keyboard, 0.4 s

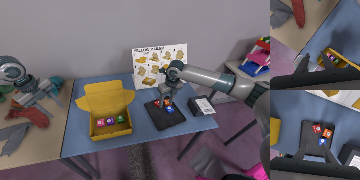R 187 635 487, -1 100 -1, 93 1 37, 58. L -379 522 357, 14 99 3, 52 -10 85, 50. Base. Camera 1514, 0 73 69, 100 0 0

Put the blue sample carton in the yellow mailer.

R> d27 f8 w7 q3
